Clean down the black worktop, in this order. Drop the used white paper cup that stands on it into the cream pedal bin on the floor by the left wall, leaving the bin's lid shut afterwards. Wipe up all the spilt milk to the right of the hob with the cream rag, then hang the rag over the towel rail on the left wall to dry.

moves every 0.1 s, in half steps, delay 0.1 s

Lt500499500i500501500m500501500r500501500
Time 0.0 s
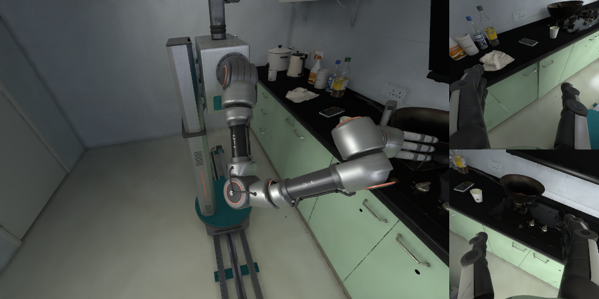C538 R613585357580541544557474422126t500425645i523574647m500574647r477574647e509619347 L536606592588539473464520409126t500576645i523426647m500426647r477426647e447636555

R505506516500498500500t500506500i500494500m500494500r500494500 L515508494501502503500t500495500i500505500m500505500r500505500
R513516542502496501500t500511500i500489500m500489500r500489500 L536522487503502505500i500505500m500505500r500505500
R521526568503494503500t500511500i500489500m500489500r500489500 L559536480505504510500t500495500i500505500m500505500r500505500
R526534587503492503500t500509499i500495499m500495499r500495499 L577546473506506513500t500496500i500504500m500504500r500504500
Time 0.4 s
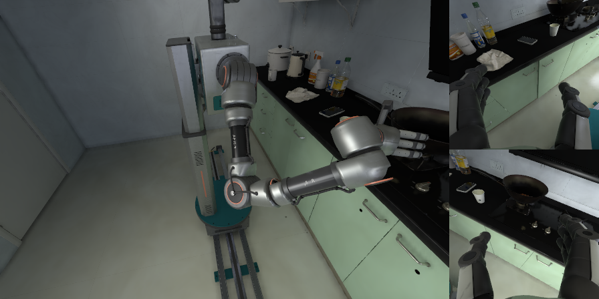C538 R615587363579541546559475423115t500432646i523565647m500565647r477565647e510620348 L542609590587541473462520410122t500571645i523431647m500431647r477431647e449636556

R529536596504490501500t500506502i500498501m500498501r500498501 L582550470506506513500t500496500i500505500m500505500r500505500
R529538596504490501500t500497500i500499500m500499500r500499500e524522529 L582550469506506513500i500504500m500504500r500504500e549514512
R529538596503492503500t500500499i500497500m500497500r500497500e528522530 L582550469508506513500t500497500i500504500m500504500r500504500e555514512
R529538596503492503500t500501498e528520530 L581552466508506515500t500497500i500504500m500504500r500504500e552512513
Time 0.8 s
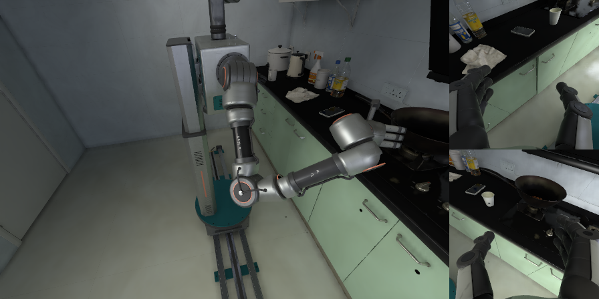C538 R622596384574542552564478427108t500436646i523561647m500561647r477561647e514624353 L560621583581551470455520413112t500567645i523437647m500437647r477437647e458639559

R529536596504490501500t500503500i500501500m500501500r500501500e530520531 L578556463508506515500t500497500i500504500m500504500r500504500e551510513
R527536596504490501500t500515502i500493501m500493501r500493501e532522536 L573558459509506516500t500497500i500504500m500504500r500504500e548510508
R529536596504490501500t500501500i500499500m500499500r500499500e535520539 L564562454509506518500t500497500i500504500m500504500r500504500e544508500
R529538596503490503500t500507500i500496500m500496500r500496500e536520544 L553566448509508518500t500496500i500504500m500504500r500504500e538506494
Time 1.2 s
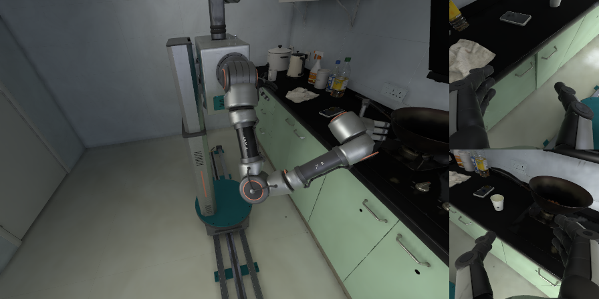C538 R628604406570541558570481431097t500443646i523557647m500557647r477557647e521629360 L577634574572562470449520417104t500563645i523441647m500441647r477441647e469641561

R529538596503490503500t500514500i500493500m500493500r500493500e537520546 L539572441511510518500i500504500m500504500r500504500e527506488
R529538596504490501500t500496499i500502499m500502499r500502499e536520550 L526574435510508520500t500496500i500504500m500504500r500504500e518506483
R529536596504492501500e535518552 L508572431510508520500i500504500m500504500r500504500e500500500
R527538596503492503500e536516556 L494570430508510520500t500496500i500504500m500504500r500504500e484496509
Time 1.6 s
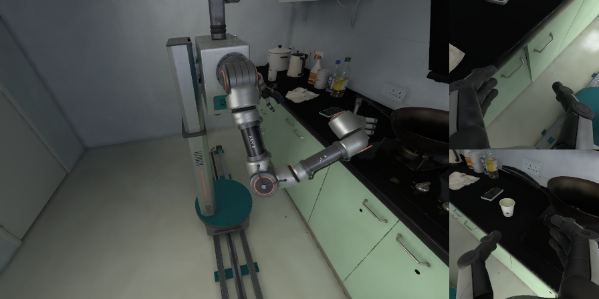C538 R635612427564541564575484436090t500447646i523555647m500555647r477555647e529633370 L584650560560574471440518422096t500559646i523446647m500446647r477446647e476643558

R529538596503490503500e535514558 L484572429509510518500t500496499i500504500m500504500r500504500e485498501
R531542595503490503500e535512558 L481570430509508518500t500496499i500505500m500505500r500505500e488496511
R534550587504492501500i500501500m500501500r500501500e529510558 L484558440508506515500t500496500i500505500m500505500r500505500e495498509
R537556580502496501500e522510560 L487544456506506513500t500496500i500505500m500505500r500505500e500500494
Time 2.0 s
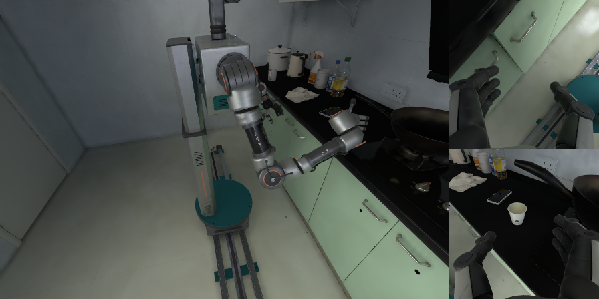C538 R642621449559541570580487441101t500440645i523558646m500558646r477558646e538636382 L580666545548584474433515427086t500555645i523451647m500451647r477451647e473642560

R533554564e516508552 L492526472t500496500i500505500m500505500r500505500
R527548545e511504537 L496510488501502504500t500495500i500505500m500505500r500505500
R517532525e507502523 L499502497499502502500t500495500i500505500m500505500r500505500
R508514507 Lt500495500i500505500m500505500r500505500
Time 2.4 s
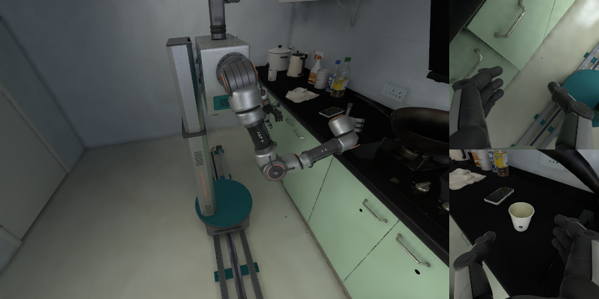C538 R649632461558541571580488442102t500440645i523559647m500559647r477559646e542638393 L579671540543587475431513429077t500551645i523457647m500457647r477457647e473642559

Lt500495500i500505500m500505500r500505500
Lt500496500i500505500m500505500r500505500
Lt500496500i500505500m500505500r500505500
Lt500495500i500505500m500505500r500505500
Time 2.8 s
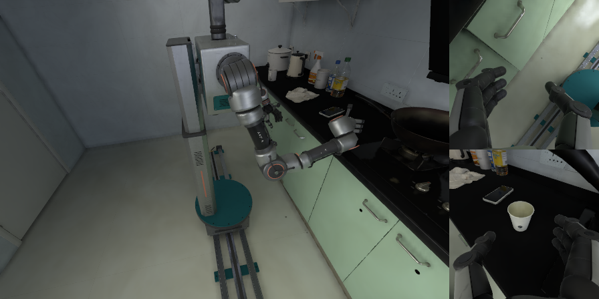C538 R650633461558541571580487442102t500440645i523559646m500559646r477559646e542638394 L579671540543587474431513429066t500546645i523462647m500462647r477462647e473642559

Lt500495500i500505500m500505500r500505500
Lt500495500i500505500m500505500r500505500
R504506508t500505500i500495500m500495500r500495500 Lt500495500i500505500m500505500r500505500
R516516522 Lt500495500i500505500m500505500r500505500
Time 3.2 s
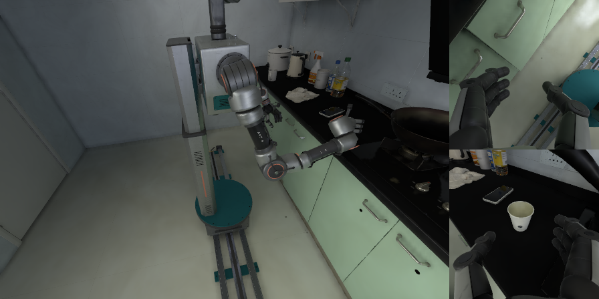C538 R650633462558541571580487441101t500440645i523559646m500559646r477559646e542638394 L579671540543587474431513429056t500541645i523468647m500468647r477468647e473642559

R526524536t500505500i500495500m500495500r500495500 Lt500495500i500505500m500505500r500505500
R533530545 Lt500495500i500505500m500505500r500505500
R533530547t500504501i500497501m500497501r500497501 Lt500495500i500505500m500505500r500505500
R531526540t500498500i500499500m500499500r500499500e523494539 Lt500495500i500505500m500505500r500505500
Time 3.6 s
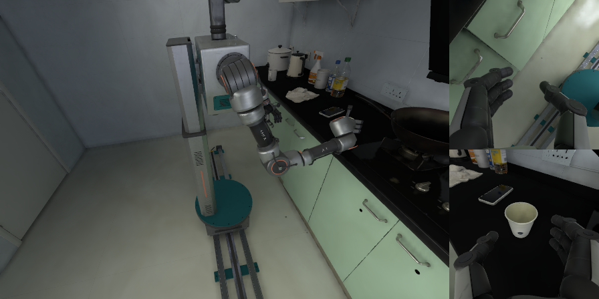C538 R656639470558540571580488442092t500444645i523554646m500554646r477554646e546637400 L579671540543587474431513429045t500536645i523473647m500473647r477473647e473642559

R527522534t500501500i500498500m500498500r500498500e520494536 Lt500495500i500505500m500505500r500505500
R523520531t500508500i500495500m500495500r500495500e518494529 Lt500495500i500505500m500505500r500505500
R522518528t500501500i500501500m500501500r500501500e519492525 Lt500495500i500505500m500505500r500505500
R521518526e516492522 Lt500494500i500505500m500505500r500505500
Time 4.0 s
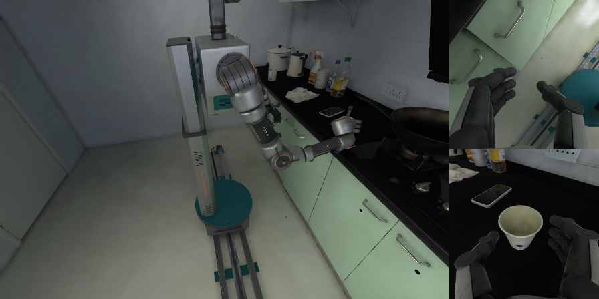C538 R663644478558541571580488442084t500448645i523550647m500550647r477550647e552635409 L579671540543587474431513429032t500530645i523480647m500480647r477480647e473642559

R515512520e513494517 Lt500494500i500505500m500505500r500505500
R506506508e506498508 Lt500494500i500505500m500505500r500505500
Lt500494500i500506500m500506500r500506500
Lt500494500i500506500m500506500r500506500
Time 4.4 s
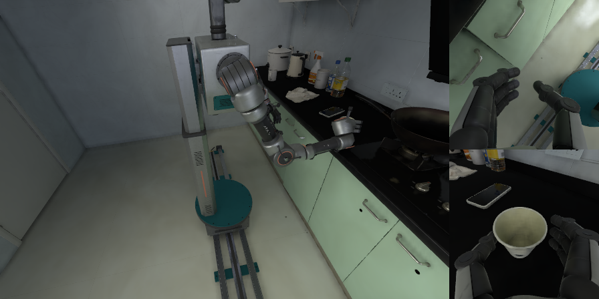C538 R665646481558541571580487442089t500446645i523553647m500553647r477553647e554634411 L579671540543587474431513429020t500524645i523486647m500486647r477486647e473642559

Lt500494500i500506500m500506500r500506500
Lt500494500i500506500m500506500r500506500
Lt500494500i500506500m500506500r500506500
Lt500494500i500505500m500505500r500505500
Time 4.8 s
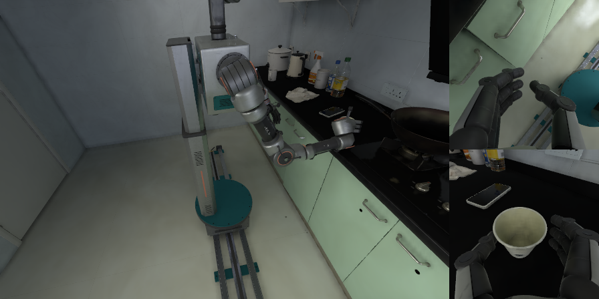C538 R665646481558541571580487442089t500446645i523553647m500553647r477553647e554634411 L579671540543587474431513429008t500518645i523492647m500492647r477492647e473642559

Lt500494500
Rt500502500i500498500m500498500r500498500 Lt500494500
Rt500508500i500492500m500492500r500492500 Lt500494500
Rt500511500i500488500m500488500r500488500 Lt500494500
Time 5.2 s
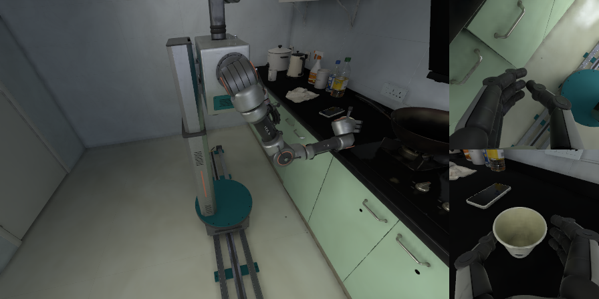C538 R665646481558541571580487442085t500448645i523551647m500551647r477551647e554634411 L579671540543587474431513429000t500511645i523496647m500495647r477496647e473642559

Rt500510500i500488500m500488500r500488500 Lt500496499i500502499m500502499r500502499
Ri500488500m500488500r500488500 Lt500487493i500507496m500508496r500507496
Rt500505500i500490500m500490500r500490500 Lt500480489i500511495m500512494r500511495
Rt500505499i500495500m500495500r500495500 Lt500470480i500515492m500519490r500515492
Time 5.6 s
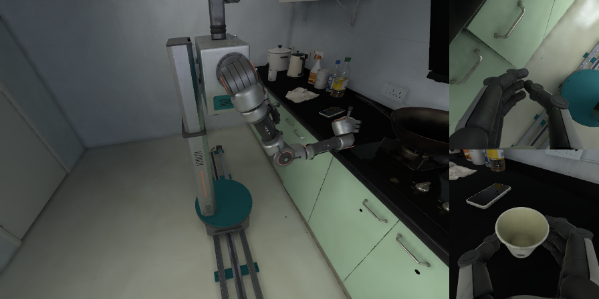C538 R665646481558541571580487442062t500456646i523536647m500536647r477536647e554634411 L579671540543587474431513429000t500506644i523501644m500494647r477501644e473642559

Rt500507500i500496500m500496500r500496500 Lt500473481
Rt500500499i500499500m500499500r500499500 Lt500478485i500505497m500520490r500505497
Rt500502499i500497499m500497499r500498499 Lt500484489i500499501m500520491r500499501
Rt500505499i500495499m500495499r500497499 Lt500487491
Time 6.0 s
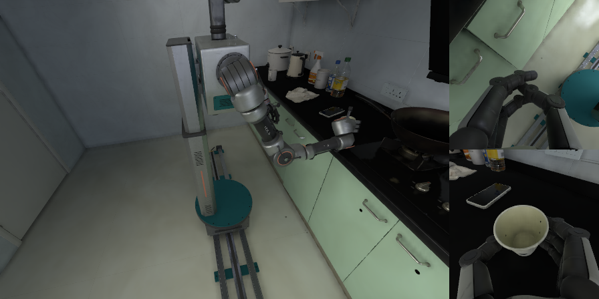C538 R665646481558541571580487442058t500458645i523535647m500534647r477533647e554634411 L579671540543587474431513429000t500497639i523511639m500489649r477511639e473642559

Rt500507499r500496499
R499498497t500509500i500494500m500494500r500496500 Lt500489493i500498501m500520491r500498501
R487484483t500509499r500496500 Lt500495498i500495503m500516494r500495503
R472470463i500493499m500493499r500496500 Lt500498499i500494503m500515494r500494503
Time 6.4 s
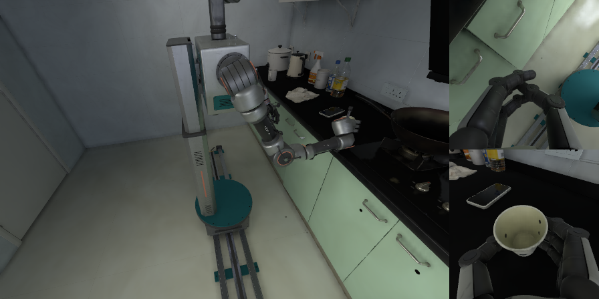C538 R663644480558541571580487441054t500461645i523533647m500532647r477530646e553635409 L579671540543587474431513429000t500498640i523508641m500489649r477508641e473642559

R456462443t500509499i500493499
R444458433i500493499m500493499r500496500e457514446 Lt500496497
R439462431e451514446 Lt500489493i500502499m500518492r500502499
R436462434500498500500e452510442 Lt500484490i500506497m500521491r500506497
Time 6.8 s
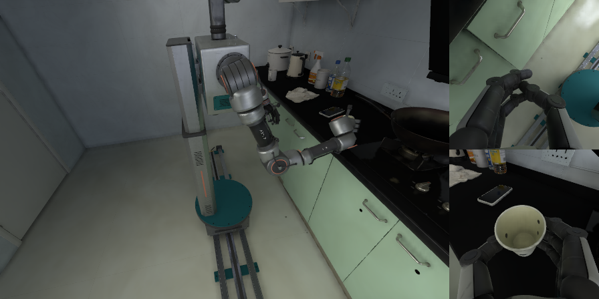C538 R654637467558541570580487441051t500461645i523531647m500531646r477528646e546637401 L579671540543587474431513429000t500500641i523504643m500490649r477504643e473642559

R429456447497500501500e455506447 Lt500483488i500506496m500522489r500506496
R423448466494502504500e459504459 Lt500487491i500503498m500520490r500503498
R420442486492504506500e469502473 Lt500491495i500498501m500519492r500498501
R419440502492506506500e482502485 Lt500487491i500501500m500522490r500501500
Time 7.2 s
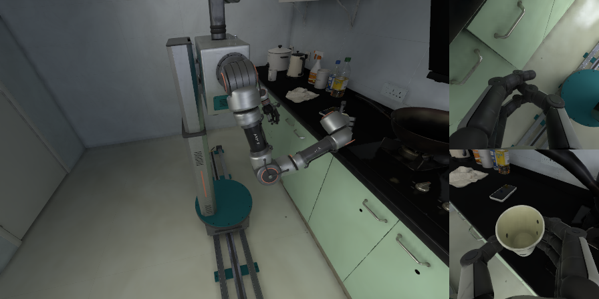C538 R635625457559545567579486440049t500462645i523530647m500529646r477527646e534639389 L579671540543587474431513429000t500497639i523509640m500489649r477509640e473642559

R421438509489506507500t500506499e494502494 Li500501500r500501500
R425438511489506507500t500505500i500496500m500496500e508498503 Lt500490493i500499500m500520491r500499500
R440450509492504506500t500504500i500497500m500497500e513498506 Lt500492495i500497501m500519492r500497501
R458466507494502504500t500503500m500498500r500499500e513498506 Li500498501r500498501
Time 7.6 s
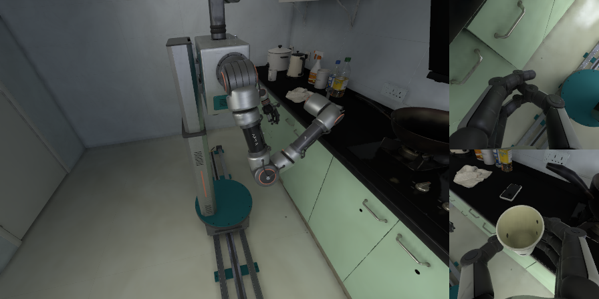C538 R620613459561551561576485437049t500463645i523529647m500529647r477527646e533639388 L579671540543587474431513429000t500497639i523508641m500489649r477508641e473642559

R477482505t500502500i500498500r500500499e509498503 Lt500488492i500501500m500522490r500501500
R493494502r500501500e506500502
Rt500501500i500499500m500499500 Lt500490494i500501500m500520491r500501500
Lt500492495i500499501m500519492r500499501
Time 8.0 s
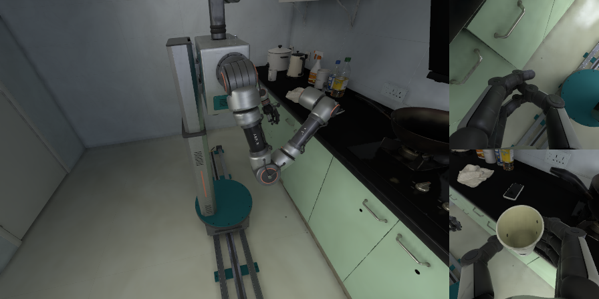C538 R616610460560553560576485436049t500462645i523530647m500529647r477527646e535639389 L579671540543587474431513429000t500497639i523508641m500489649r477508641e473642559

Li500498501r500498501
Rt500503499i500498499 Lt500493496m500518492
Rt500504499m500498499r500499500
Rt500505499 Lr500499500
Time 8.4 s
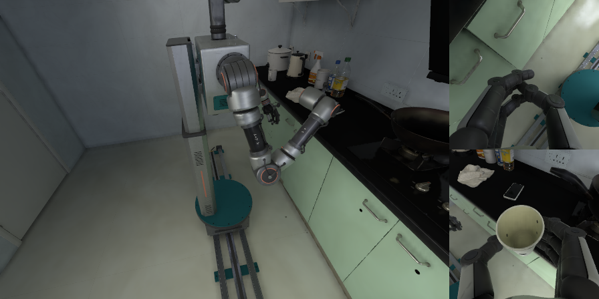C538 R616610460560553560576485437050t500462645i523530647m500530647r477528646e535639389 L579671540543587474431513429000t500497640i523507642m500489649r477507642e473642559

Ri500497500m500497500
Rt500505500m500496500 Lt500492495 B500502503
Rr500498500 Lt500491495m500519492r500501500 B500504509
Ri500496499m500496499 L499500502t500491494i500501500 B500507515
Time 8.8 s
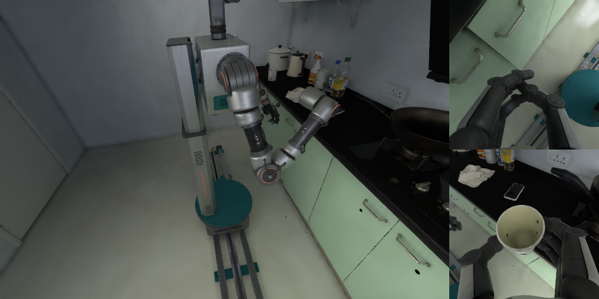C538 R616610461560553560576485437050t500462645i523530647m500530647r477527646e535639390 L578671541543587474431513429000t500497640i523506642m500489649r477506642e473642559

Rt500504500i500497499m500497499r500499500 B500511521
Rt500503500 Lt500493496i500499500m500518492r500499500 B500515527
Rt500502500i500498500m500498500r500501500 B501518532
Ri500499500 Lt500493496i500499500 B502521538
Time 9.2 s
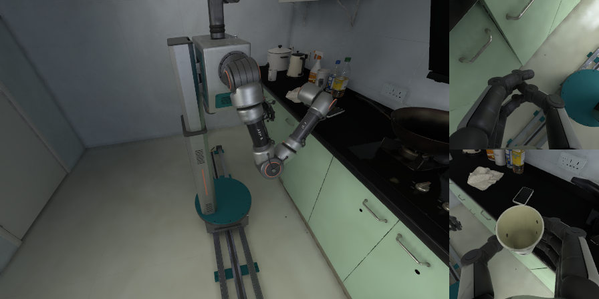C538 R615610476555553564581485443050t500462645i523529647m500529647r477527647e539639398 L572671553545587478436513424000t500497640i523507642m500489649r477507642e466642563

Lt500491494i500501500m500519492r500501500 B502525543
Rt500503500i500498500 Lt500489493i500502499m500520491r500502499 B504529548
Rr500499499 Lt500490493 B506532553
Rt500504499 Lt500492495i500499500m500519492r500499500 B507536558
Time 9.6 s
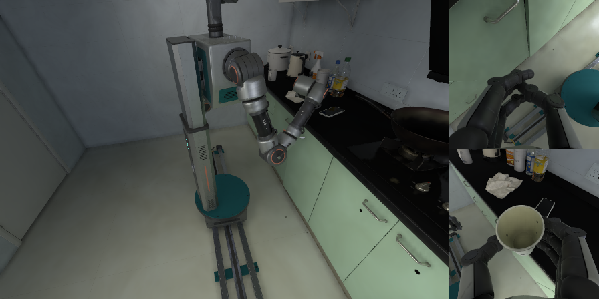C538 R611610512544553573589485457050t500462645i523530647m500530647r477527646e550639424 L556671581548587485450513415000t500497640i523507641m500489649r477507641e449642574

Rm500497499r500499500 Lt500491494i500499500r500499500 B509540562
Ri500497499 Lt500490494i500501500m500520491r500501500 B513543566
Lt500488492i500502499m500521490r500502499 B517546570
B520548573
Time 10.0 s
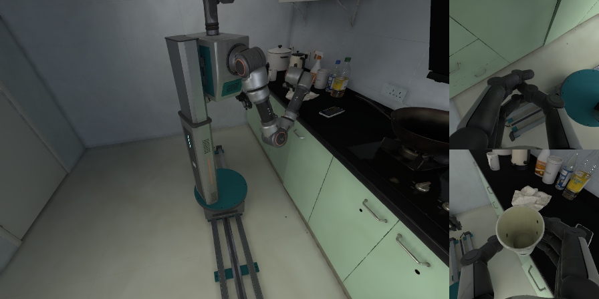C538 R602610552531553579595485473050t500462645i523530647m500529647r477527646e556639450 L536671610550587494465513407000t500497639i523507641m500489649r477507641e434642583

Lt500492494i500499500m500519491r500499500 B524550575
Rt500504500 Lt500492495 B528551577
Lt500490493i500499500m500520491r500500501 B533551579
Lt500486490i500503498m500523489r500503498 B537551581
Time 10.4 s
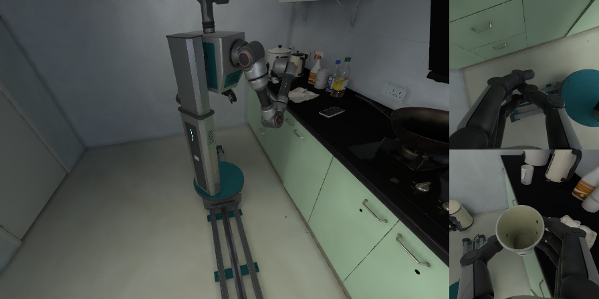C538 R581610613508553584599485499050t500462645i523529647m500529647r477527646e563639507 L501671652550587507491513401000t500497639i523507641m500489649r477507641e407642599

Li500503499r500503499 B541550582
Lt500487492i500502500m500522490r500502499 B545547583
B547545583
Lt500491494i500498501m500520491r500498501 B550541582
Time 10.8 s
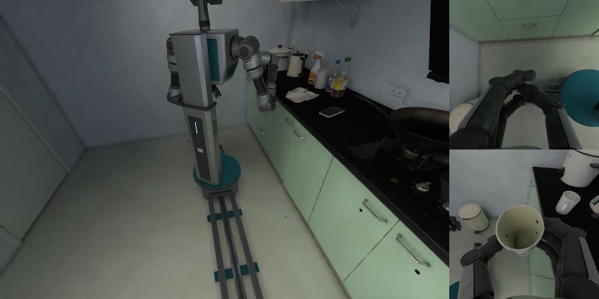C538 R556610662489553584597485522050t500462645i523529647m500529647r477527646e563639548 L470671681547587518514513402000t500496639i523509640m500489649r477510640e392642608

Lt500496498i500495502m500517493r500495503 B552536581
Lt500502501i500492504m500513495r500492504 B552533580
Lt500503502i500492504m500512496r500492504 B553529579
Lt500503502m500511496 B553524577
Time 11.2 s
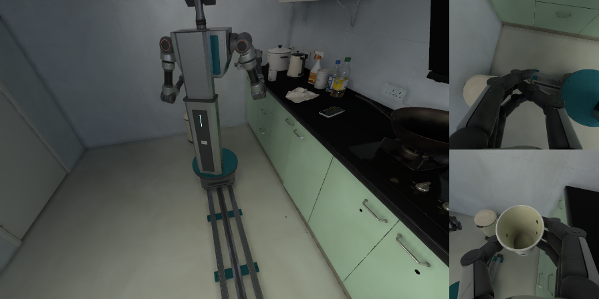C538 R522610710468553579588485545050t500462645i523529647m500529647r477527646e557639601 L434671707541587529538513408000t500499641i523504643m500489649r477504643e377642616

Rt500503500 Lt500497499i500499500m500513495r500499500 B551519574
Lt500493496i500503498m500514493r500502498 B548515571
Lt500489493i500506497m500517492r500505497 B545512567
Rt500504500 Lt500486491i500507497m500520491r500507497 B542509564
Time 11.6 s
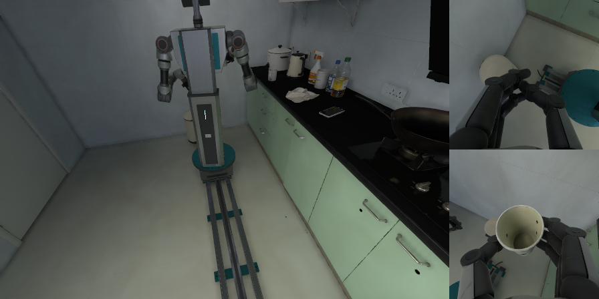C538 R489610745451553569575485564050t500462645i523529647m500529647r477527646e546639648 L404671722533587538558513419000t500499641i523502644m500490649r477502643e368642621

Lt500483489i500507496m500522489r500508496 B539505560
Rt500505500 Lt500487491i500504498m500521490r500504498 B535503556
Lt500493496i500498501m500518492r500498501 B531502551
Lt500496498i500496503m500517493r500495503 B527500546
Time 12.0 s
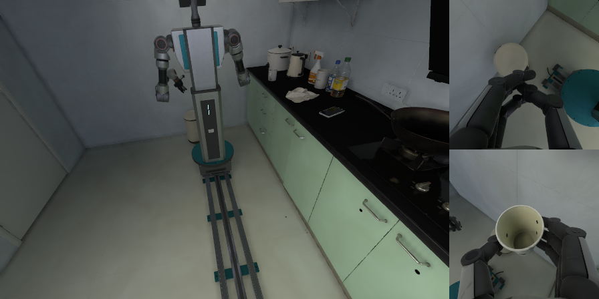C538 R461610766439553559562485577050t500462645i523529647m500529647r477527646e534639682 L381671728526587543572513431000t500496639i523509640m500489649r477509640e364642622

Rt500503500 Lt500495497i500496502r500496502 B524499541
Ri500498500 Lt500497499i500497502m500516494r500497502 B520499535
Rt500502499m500498500 Lt500502501i500495502m500512495r500495502 B516499529
Ri500499500r500501500 B512498524
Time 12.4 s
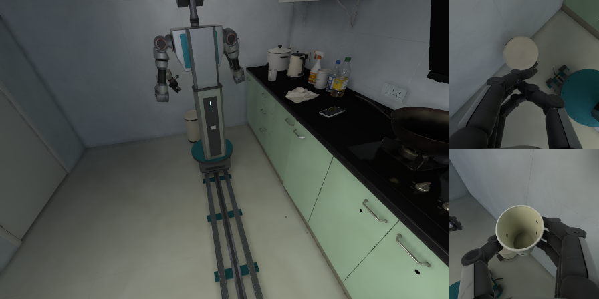C538 R441610777432553551552485584050t500462645i523530647m500529647r477527646e523639706 L367671728520587546580513441000t500498641i523504643m500489650r477504643e363642621

Lt500500499i500497501m500513495r500497501 B509498518
Rt500504500i500498500r500499500 Lt500488493i500505497m500519491r500505497 B506499512
Rt500505499i500497499m500497499 Lt500483488i500509495m500522489r500509495 B503500506
Lt500482488i500509495m500522489r500509495
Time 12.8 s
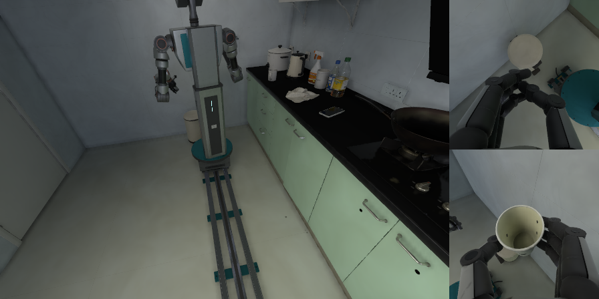C538 R435610779430553548548485586050t500462645i523530647m500529647r477527646e519639712 L363671728518587547582513445000t500497639i523506642m500490649r477505642e364642620

Lt500486491i500504498m500522489r500504498
Rt500504500 Lt500489493i500500501m500521490r500500501
Lt500492495i500497502m500519491r500497502
Lt500495497i500496502m500518492r500496502
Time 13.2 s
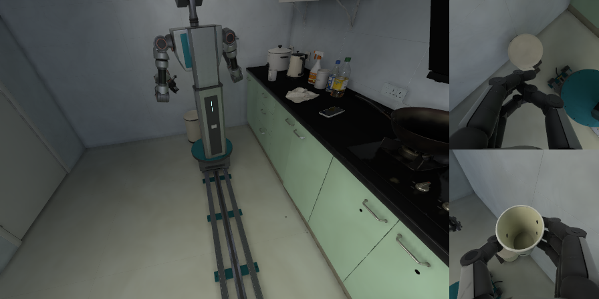C538 R435610779430553548548485586050t500462645i523529646m500529647r477527646e520639712 L363671728518587547582513445000t500496639i523509641m500488649r477508641e364642620

Ri500498500 Lt500510505i500488506m500509497r500488506
Lt500509505i500489505m500508497
Li500491504
hold
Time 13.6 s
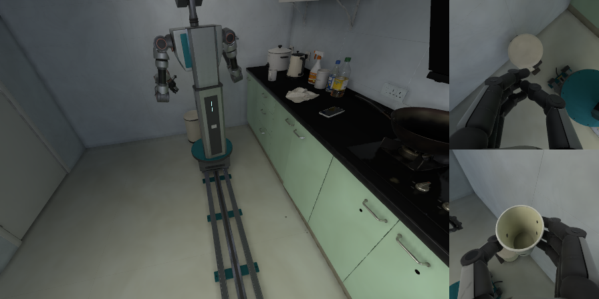C538 R435610779430553548548485586049t500462645i523530647m500529646r477527646e519639712 L363671728518587547582513445000t500503644i523499646m500490649r477498646e364642620

Lt500489495i500505498m500512495r500505498
Lt500482490i500509495m500515493r500509495
Rt500503500 Lt500484491i500508496m500514494r500508496
R500504500 L500504500t500491495i500502499m500512495r500501499
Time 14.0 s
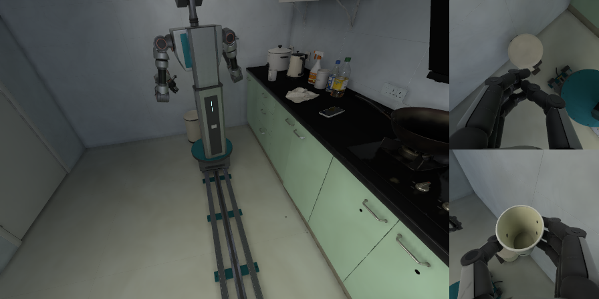C538 R435610779430553548548485586050t500462645i523530647m500529646r477527646e519639712 L363671728518587547582513445000t500501643i523504643m500490649r477504643e364642620

R500510500e500510500 L500510500t500490494i500501500m500515494r500500501e500510500
R500518500t500504500e499520502 L500518500t500491495i500499501m500514494r500499501e500520500
R500524500e499526502 L500524500e500526500
R500528500e499530502 L500528500t500494497i500498501m500512495r500498501e500530500
